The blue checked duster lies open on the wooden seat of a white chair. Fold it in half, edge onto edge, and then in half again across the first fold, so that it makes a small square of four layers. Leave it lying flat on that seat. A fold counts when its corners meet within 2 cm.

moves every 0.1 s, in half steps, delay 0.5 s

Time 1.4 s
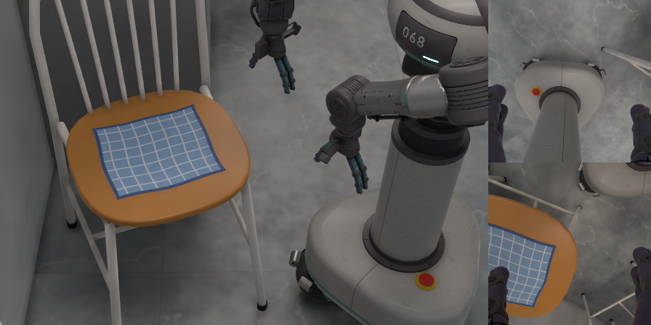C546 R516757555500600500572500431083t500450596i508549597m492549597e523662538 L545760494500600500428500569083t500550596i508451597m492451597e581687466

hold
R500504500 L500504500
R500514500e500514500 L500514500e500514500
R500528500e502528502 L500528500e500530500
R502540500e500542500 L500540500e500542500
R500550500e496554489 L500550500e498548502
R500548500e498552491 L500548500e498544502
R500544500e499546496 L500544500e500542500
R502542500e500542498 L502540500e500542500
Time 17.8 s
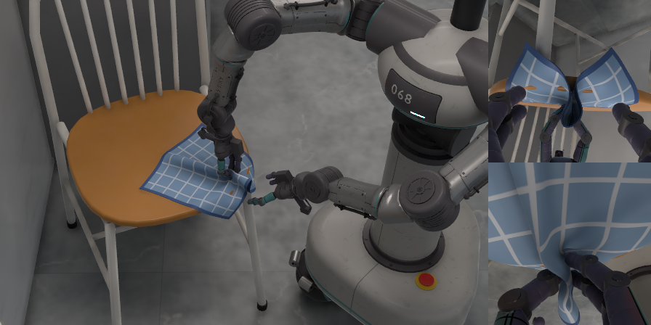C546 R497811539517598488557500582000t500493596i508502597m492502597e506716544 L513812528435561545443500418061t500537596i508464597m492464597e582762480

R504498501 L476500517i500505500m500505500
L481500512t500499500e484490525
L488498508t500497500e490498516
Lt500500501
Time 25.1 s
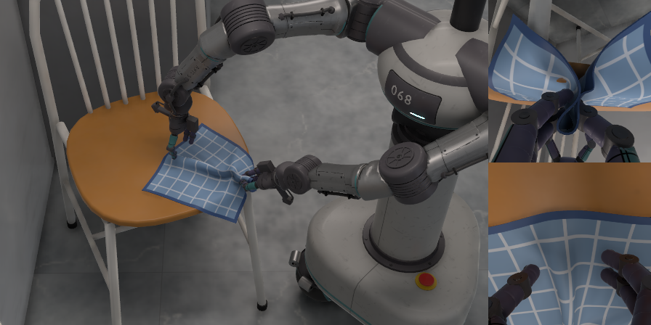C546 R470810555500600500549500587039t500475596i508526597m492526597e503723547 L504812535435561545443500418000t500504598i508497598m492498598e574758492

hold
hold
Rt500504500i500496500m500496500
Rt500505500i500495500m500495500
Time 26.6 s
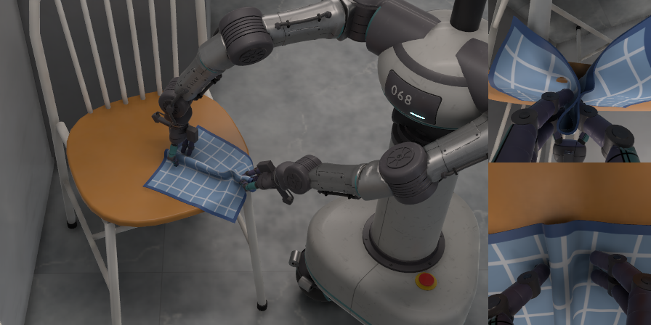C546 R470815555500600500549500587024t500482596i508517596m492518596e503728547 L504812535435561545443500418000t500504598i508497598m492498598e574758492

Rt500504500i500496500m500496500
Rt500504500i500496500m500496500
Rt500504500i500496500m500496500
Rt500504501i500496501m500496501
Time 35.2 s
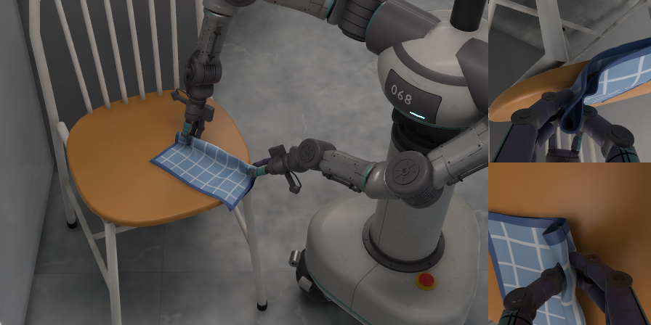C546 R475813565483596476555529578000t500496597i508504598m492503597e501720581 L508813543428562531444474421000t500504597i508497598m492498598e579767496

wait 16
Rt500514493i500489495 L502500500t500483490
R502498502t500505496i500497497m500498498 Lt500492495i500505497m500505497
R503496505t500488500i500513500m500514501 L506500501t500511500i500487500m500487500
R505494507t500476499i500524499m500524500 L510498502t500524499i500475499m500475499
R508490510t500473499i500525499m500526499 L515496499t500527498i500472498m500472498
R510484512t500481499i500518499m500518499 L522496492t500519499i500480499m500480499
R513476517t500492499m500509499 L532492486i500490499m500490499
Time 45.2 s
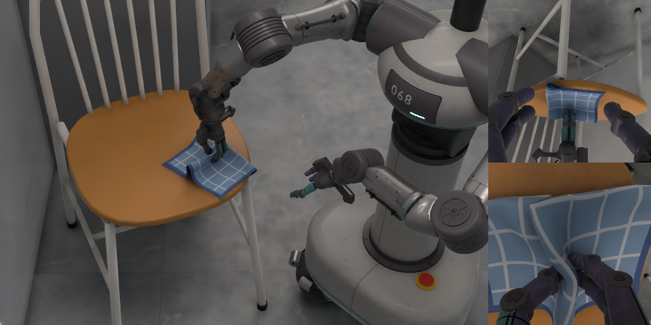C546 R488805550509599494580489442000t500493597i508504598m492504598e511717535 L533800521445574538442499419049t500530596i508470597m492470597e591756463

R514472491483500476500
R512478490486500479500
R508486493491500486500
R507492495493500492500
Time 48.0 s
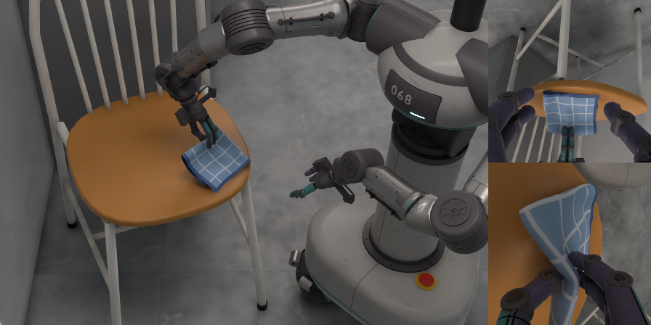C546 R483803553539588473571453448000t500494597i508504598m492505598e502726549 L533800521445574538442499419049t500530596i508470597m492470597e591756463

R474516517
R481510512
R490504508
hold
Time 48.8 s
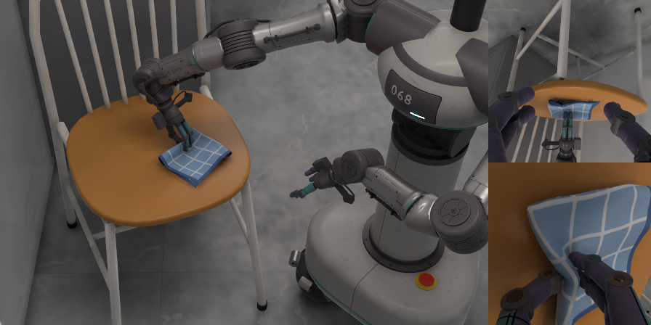C546 R471812562539588473571453448000t500494597i508504598m492505598e501746563 L533800521445574538442499419049t500530596i508470597m492470597e591756463

Rt500505497i500498498m500497498
R500498500t500485501i500517501m500517501
Rt500471499i500530499m500529499
Rt500469499i500530499m500531498
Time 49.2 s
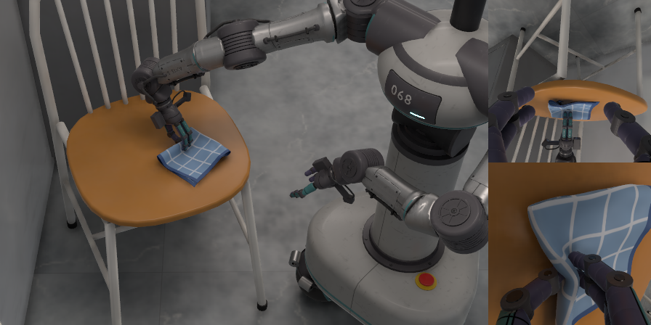C546 R471812562539588473571453448000t500494597i508505598m492505598e501746564 L533800521445574538442499419049t500530596i508470597m492470597e591756463

Rt500479498m500521498
Rt500484498m500510498
Rt500485498i500504499
Rt500484498
Rt500483498
Rt500482498
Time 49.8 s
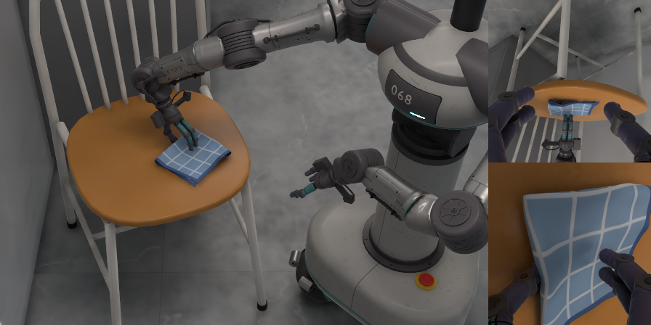C546 R471812562539588473571453448050t500473596i508534597m492534597e501746564 L533800521445574538442499419049t500530596i508470597m492470597e591756463

Rt500482498
Rt500481497
R500502502t500480497
R497500505t500480497
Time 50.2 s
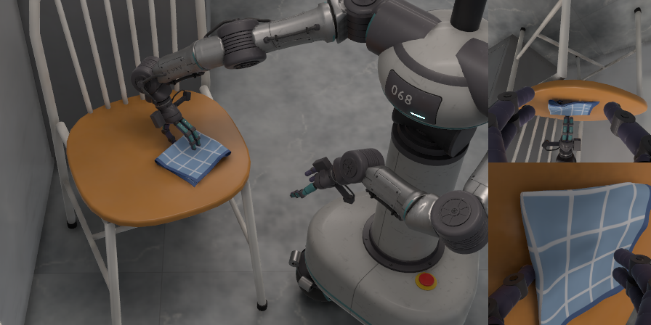C546 R471812562539588473571453448056t500469596i508536597m492536597e501746564 L533800521445574538442499419049t500530596i508470597m492470597e591757463

R494494509t500481497
R492488510
R487478512t500489497
R485466511t500504501
R494458501502500502500t500512503
R506452489t500514503
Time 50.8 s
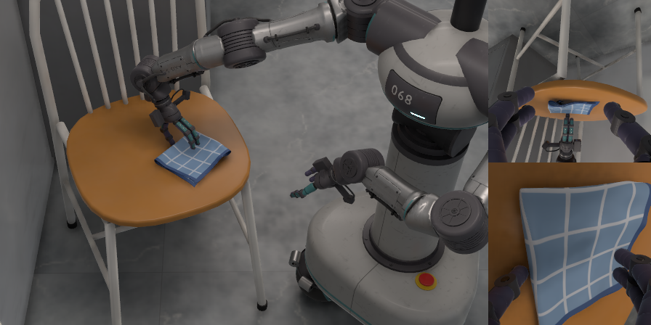C546 R470811562538588473571453448063t500462596i508536597m492536597e501746565 L533800521445574538442499419049t500530596i508470597m492470597e591757463

R521448478503500505500
R536450465506500510500e510394435
R551450452508500512500e526392426
R564454442510498512500e542404421
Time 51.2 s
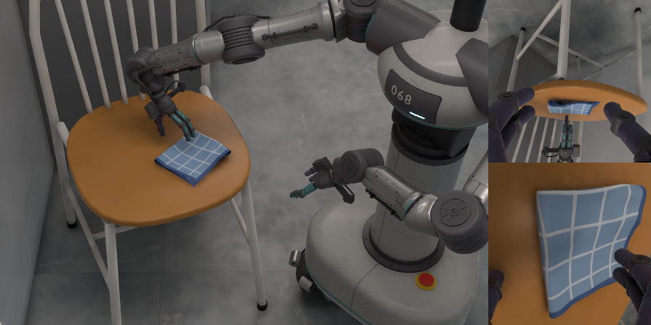C546 R467806565539588473571453448074t500451594i508536597m492536597e500742566 L533800521445574538442499419049t500530596i508470597m492470597e591757463

R571458436510500512500
R576466431510500512500
R576476431512500513500
R571488437512500513500
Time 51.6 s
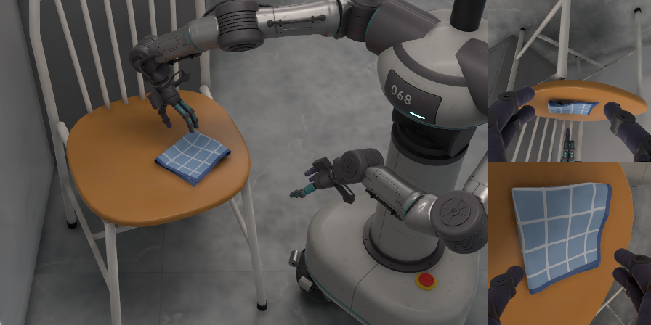C546 R473795558534591476574459447063t500462596i508536597m492536597e502721552 L533800521445574538442499419049t500530596i508470597m492470597e591756463

R561498446508500512500
R543504460505500507500
R526504475503500505500
R513502488
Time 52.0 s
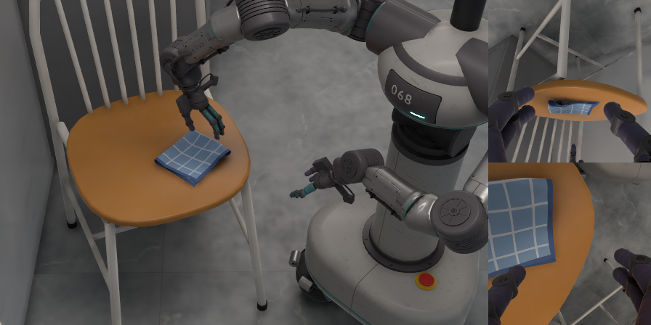C546 R489787542523596484578472444062t500463596i508536597m492536597e516705535 L533800521445574538442499419049t500530596i508470597m492470597e591756463

hold
hold
hold
R490506510503502503500t500502500i500496500m500497500
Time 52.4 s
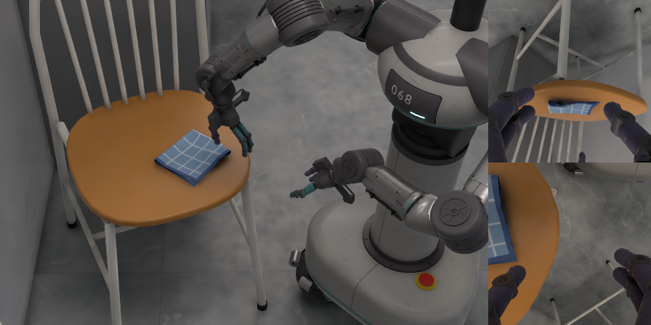C546 R498787534517598488580480443062t500463596i508536597m492536597e526702527 L533800521445574538442499419049t500530596i508470597m492470597e591756463

R475514519505504505500t500506500i500495500m500495500
R459526530507504508500t500509500i500495500
R446534540510504512500t500508500i500495500m500495500
R441540547511506515500t500501500i500495500m500495500
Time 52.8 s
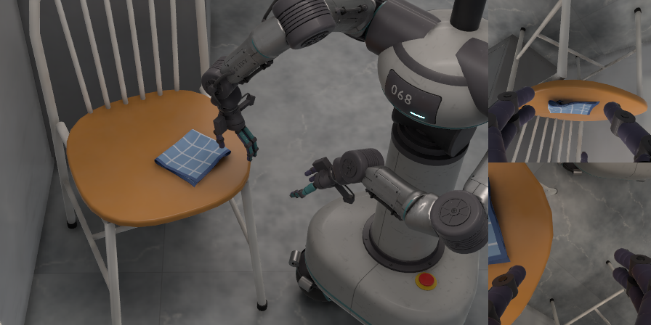C546 R499787533516598489580480443062t500463596i508536597m492536597e526702527 L533800521445574538442499419049t500530596i508470597m492470597e591756463

R441542547509506514500t500499500i500495500m500495500
R443546545508506512500t500499500e457546528
R448550542506504510500t500502500
R462554533505502505500t500503500
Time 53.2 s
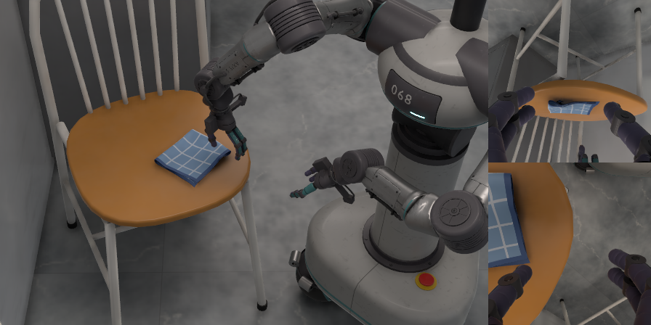C546 R491792539510599494579488440050t500470596i508531597m492531597e521707528 L533800521445574538442499419049t500530596i508470597m492470597e591756463

R477556522i500497500m500497500
R487550512t500507499i500493499m500493499
R494540507t500501500i500499500m500499500
R497526503i500502500m500502500
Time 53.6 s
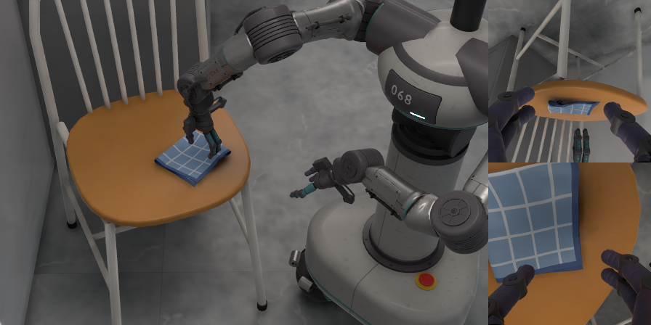C546 R479802549502600499577498436046t500470596i508527597m492527597e512718533 L533800521445574538442499419049t500530596i508470597m492470597e591757463

R500516502
hold
hold
hold
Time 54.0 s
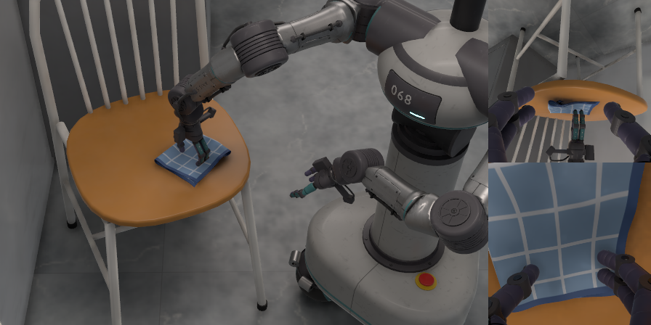C546 R476813552501600501577500436037t500475596i508523596m492523596e508728536 L533800521445574538442499419049t500530596i508470597m492470597e591756463

R499502496
R495502493m500502500
R490502488i500502500
R489502485
R489502485i500502501
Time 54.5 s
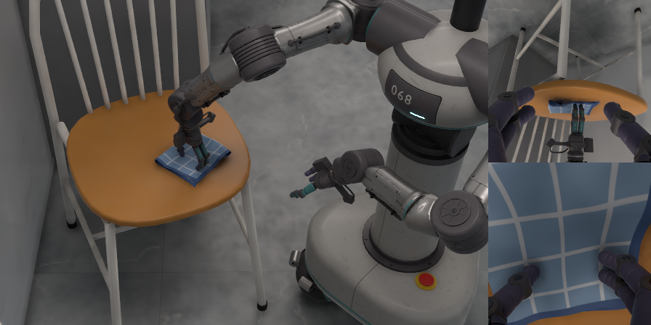C546 R475814552501600500577500436041t500473596i508525596m492525597e508729537 L533800521445574538442499419049t500530596i508470597m492470597e591756463

R488502487i500502501m500502501
R492502490
R495502493
R497502495
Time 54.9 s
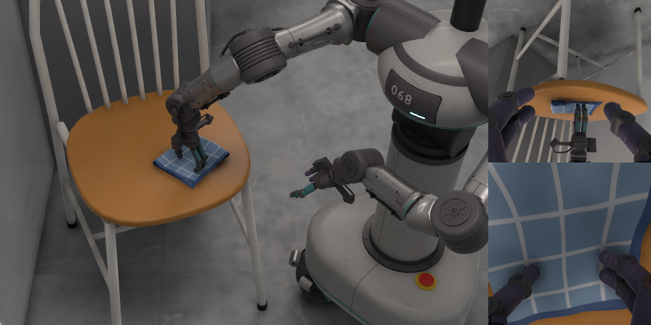C546 R474815550501600500577500436041t500473596i508526596m492526596e508731536 L533800521445574538442499419049t500530596i508470597m492470597e591757463

Rt500499500
Rt500498500
hold
hold
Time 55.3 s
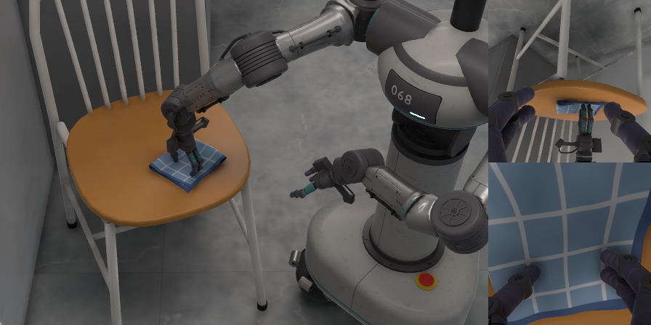C546 R472814548501600500577499436042t500473596i508527597m492527597e509732536 L533800521445574538442499419049t500530596i508470597m492470597e591756463

R500492500
R502478498m500500501
R505456495t500501500i500499500m500499500
R510438490
R521428480
R531426470
R545436463e545434471
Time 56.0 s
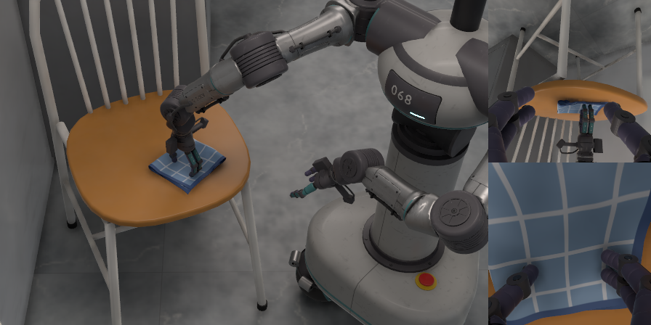C546 R472813548501600500577500436045t500472596i508528597m492528597e509730535 L533800521445574538442499419049t500530596i508470597m492470597e591757463

R557448455
R564460450
R564470450e561458472
R561478456e548460486
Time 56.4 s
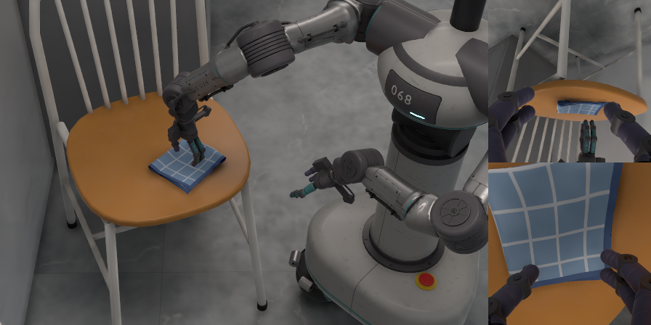C546 R476798544501600500577500436043t500473596i508527597m492526597e515718530 L533800521445574538442499419049t500530596i508470597m492470597e591756463

R554482460e538462496
R539488470e526472502
R524494483e516484501
R512498492
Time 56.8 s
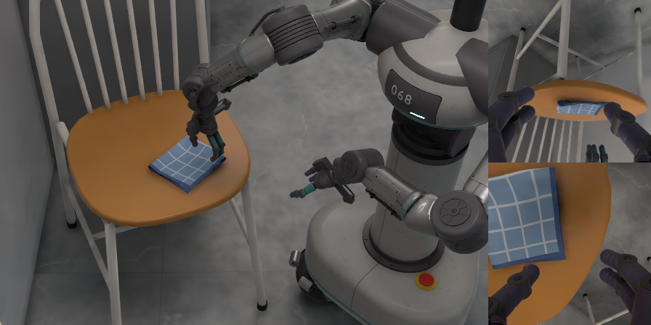C546 R489789534500600501577500436043t500473596i508527597m492526597e527707523 L533800521445574538442499419049t500530596i508470597m492470597e591757463

hold
hold
hold
hold
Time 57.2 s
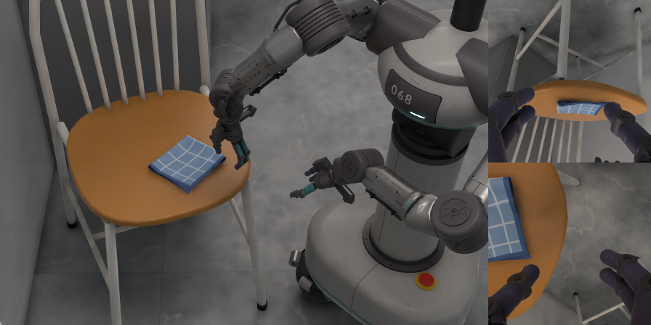C546 R498787527501600501577500436043t500473596i508527597m492526597e533701523 L533800521445574538442499419049t500530596i508470597m492470597e591757463

hold
hold
hold
hold
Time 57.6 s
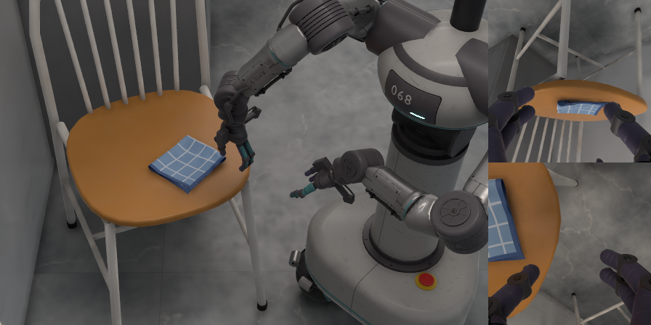C546 R498787527501600501577500436043t500473596i508527597m492526597e533701523 L533800521445574538442499419049t500530596i508470597m492470597e591757463

hold
hold
hold
hold
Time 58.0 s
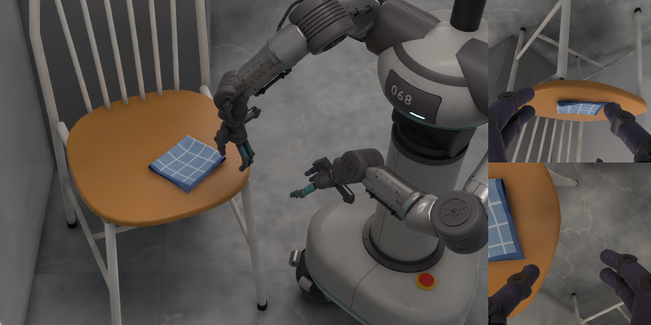C546 R498787527501600501577500436043t500473596i508527597m492526597e533701523 L533800521445574538442499419049t500530596i508470597m492470597e591757463

hold
hold
hold
hold
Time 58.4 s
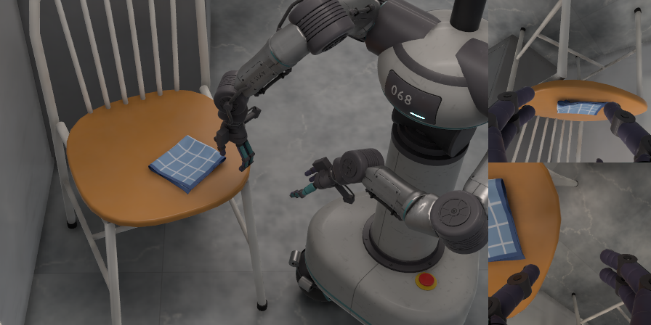C546 R498787527501600501577500436043t500473596i508527597m492526597e533701523 L533800521445574538442499419049t500530596i508470597m492470597e591757463

done
